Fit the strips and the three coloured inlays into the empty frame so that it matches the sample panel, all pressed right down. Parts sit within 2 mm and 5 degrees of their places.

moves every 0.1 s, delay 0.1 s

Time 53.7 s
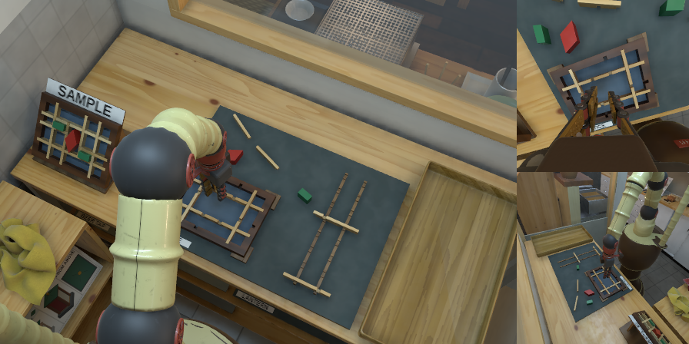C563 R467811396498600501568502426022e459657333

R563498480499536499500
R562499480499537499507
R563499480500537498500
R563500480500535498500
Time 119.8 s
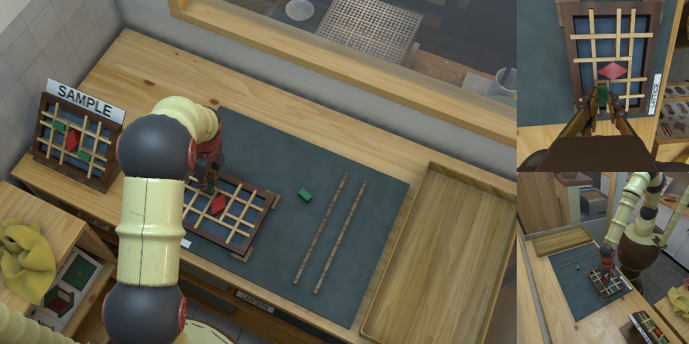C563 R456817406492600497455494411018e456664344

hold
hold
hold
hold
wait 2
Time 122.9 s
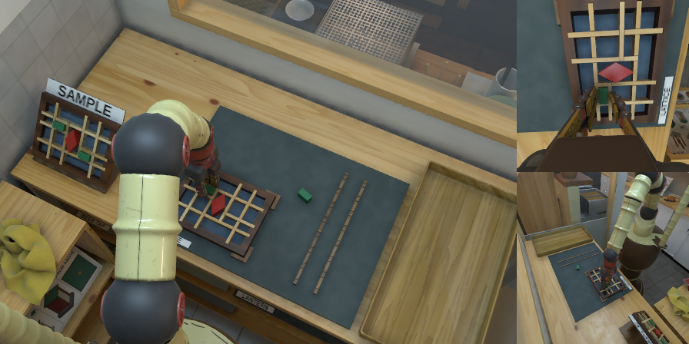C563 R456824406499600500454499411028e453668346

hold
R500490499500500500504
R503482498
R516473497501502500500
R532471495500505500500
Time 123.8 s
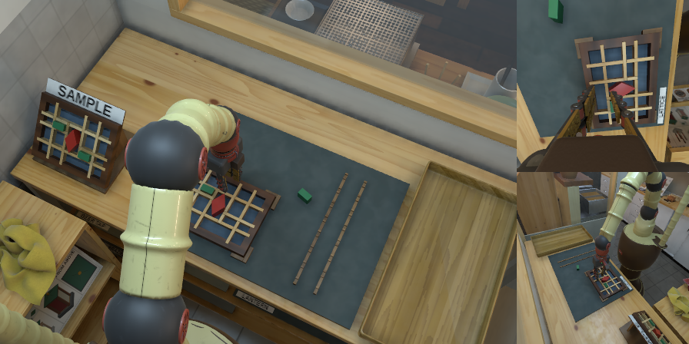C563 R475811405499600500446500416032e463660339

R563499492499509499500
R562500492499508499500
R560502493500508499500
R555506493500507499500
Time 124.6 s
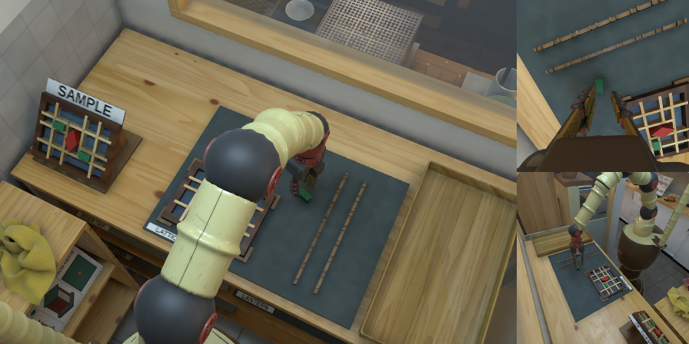C563 R520815402499600500430499428032e487667339

R502507498
R501502499501500499500
hold
hold
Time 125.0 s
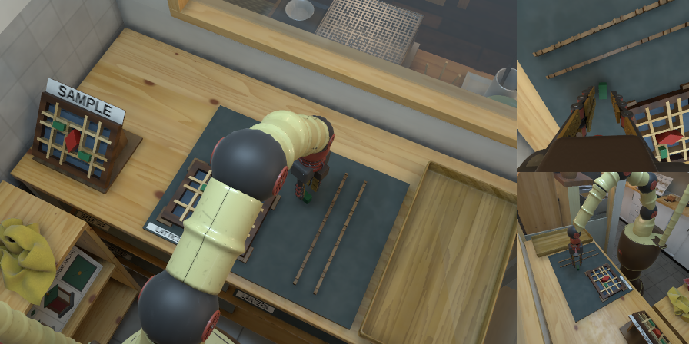C563 R522818402499600500430500429032e488670340

R500499499
hold
hold
hold
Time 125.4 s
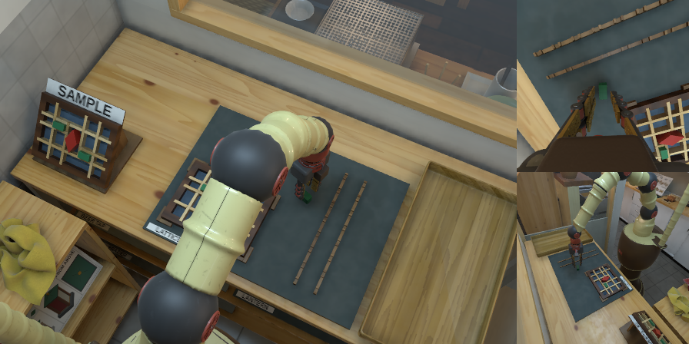C563 R522819402500600500430500429032e488670340

R500502499
R499506500
R499510499
R500510499
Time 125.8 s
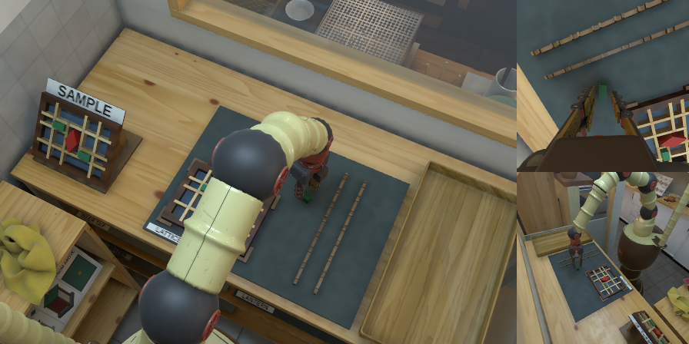C563 R522820402500600500430500429032e489671341

R500508498
R500504499
R500501499
hold
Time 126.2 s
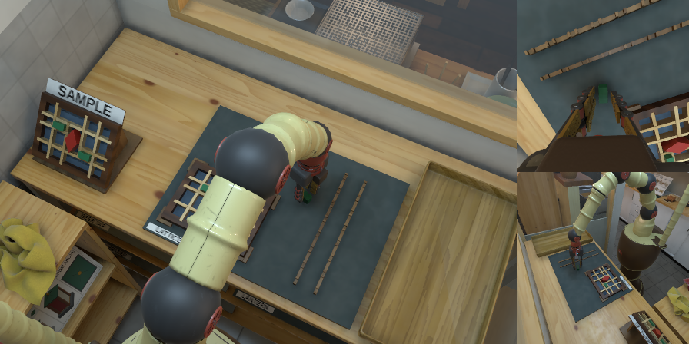C563 R522824402500600500430500429032e489673343

R500499498500500499468
hold
hold
hold
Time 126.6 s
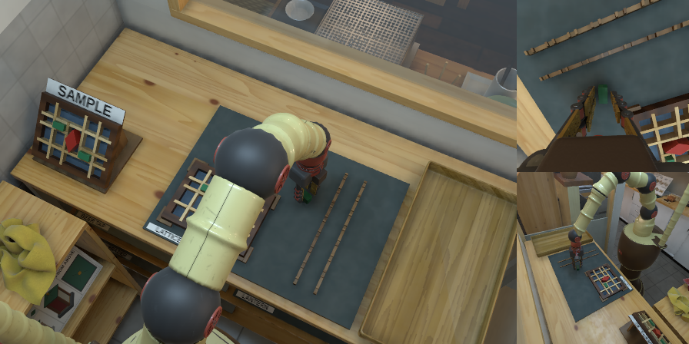C563 R522825402501600500430501429032e489673343

hold
hold
hold
hold
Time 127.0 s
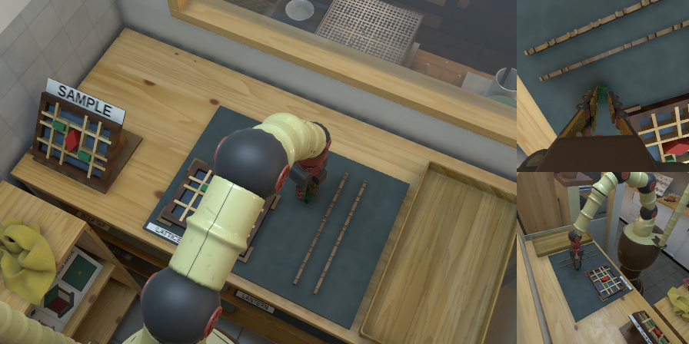C563 R522825402501600500430501429019e489673343

hold
hold
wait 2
R500490499
R499479498
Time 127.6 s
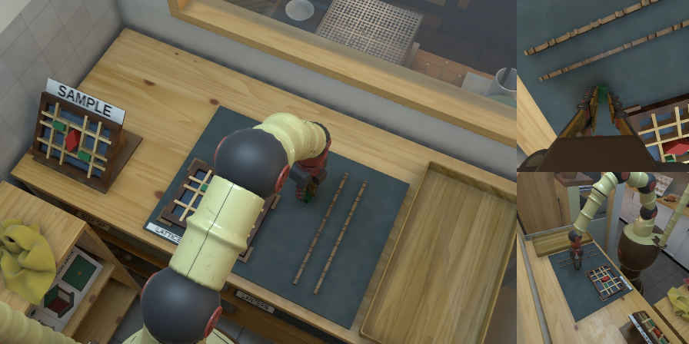C563 R522825402501600500430501429018e489673343

R492468496500499500500
R480464492500497500500
R461471486500493498500
R444482480500490497500
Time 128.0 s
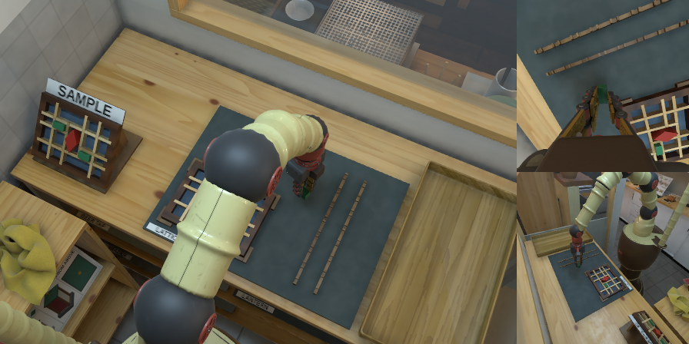C563 R518814401501600501431501428018e485665338

R435492477500489497500
R435496478501489498500
R438501478501489499500
R442505479500490499500
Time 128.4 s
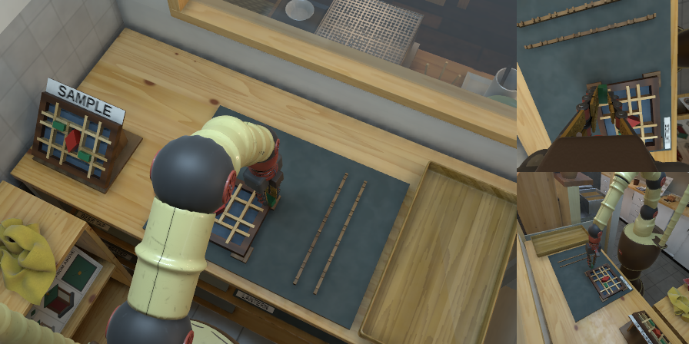C563 R496809393506600502441505419018e469656329

R453510482500492499500
R465514487500494500500
R481515492
R493513497500499501500
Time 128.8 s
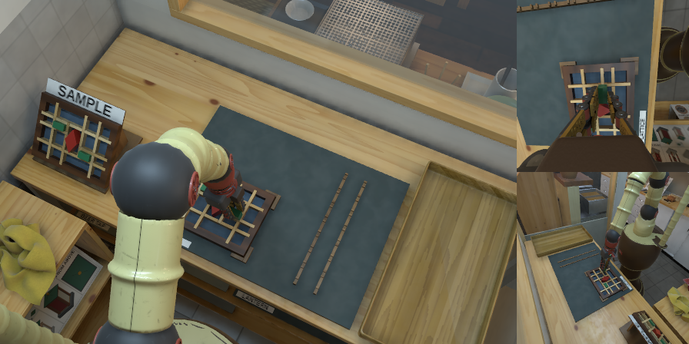C563 R473813384508600504454508412018e459654327

R499508499
R500503498
hold
R500498499
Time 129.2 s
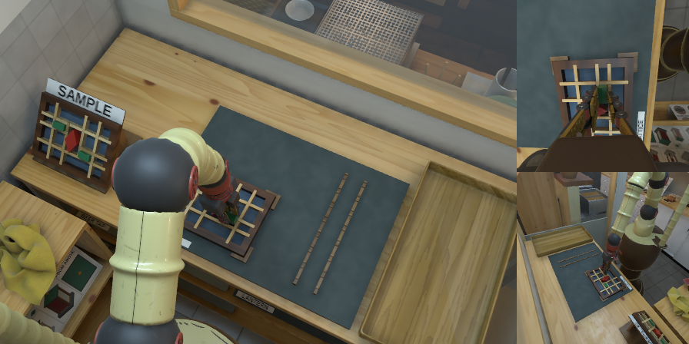C563 R471817383507600504454507411018e458657329

hold
hold
hold
hold
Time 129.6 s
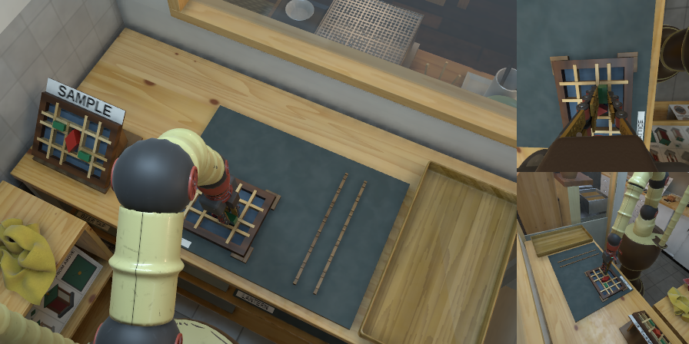C563 R471817383508600504454507411018e458657329

hold
R500499499
R499502499
R499504500
R500503499
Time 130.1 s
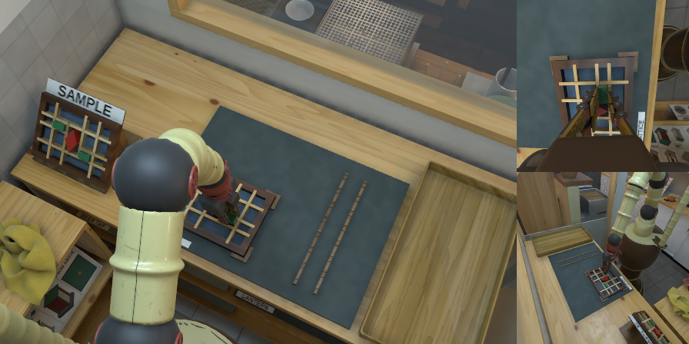C563 R471818383508600504454507411018e458657330

R500501499500501501500
R498501498500501502500
R498500498499500503500
R501500499498499504500
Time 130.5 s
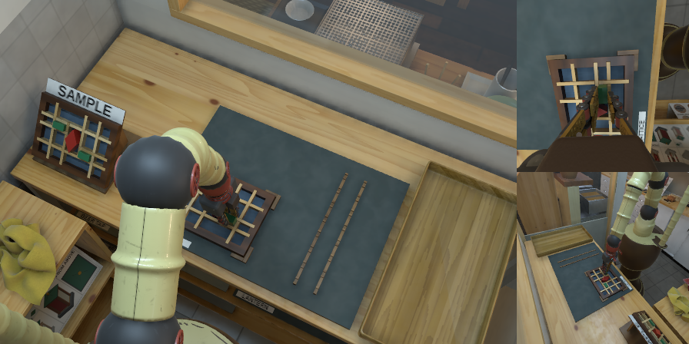C563 R470820383506600503454506412018e459658331

R503501500498500505500
R503503500499500504500
R501504499499500503500
R500504499
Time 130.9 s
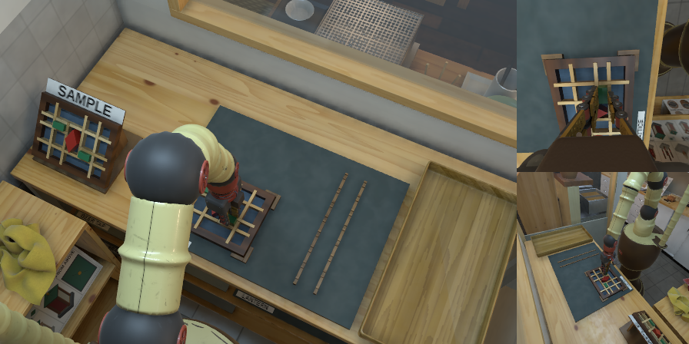C563 R471821384500600500454500411018e462659333

R500504499
R500504499
R500502499
hold
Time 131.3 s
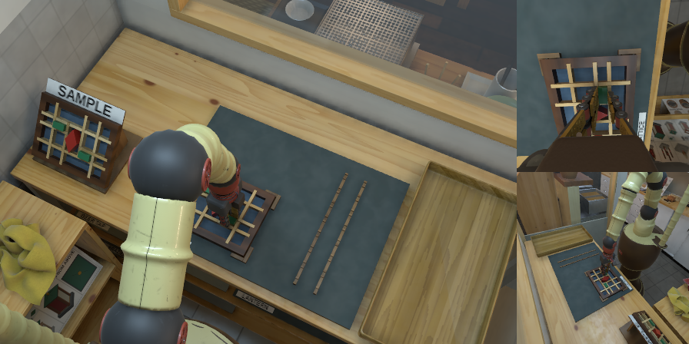C563 R471823384499600500454500411018e462661335

hold
R500499499500500500514
R500499499500500500510
hold
hold
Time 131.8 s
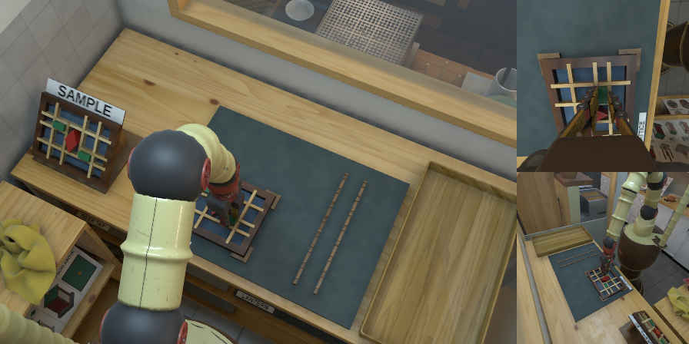C563 R471823384500600500454500411019e462661335

hold
hold
hold
hold
R500491498
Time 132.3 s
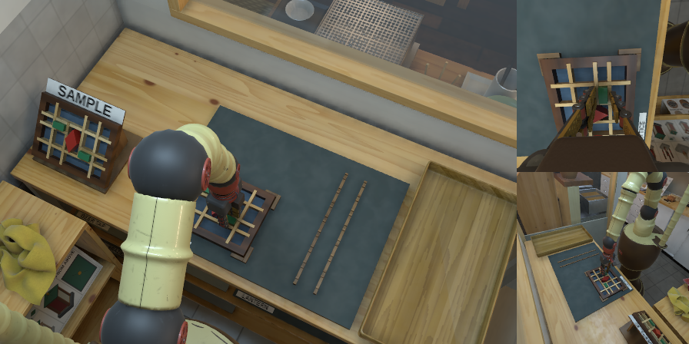C563 R471823384500600500454500411028e462661335

R500482498501500500540
R500469499504500499540
R500462498508500498540
R500462498513500497540
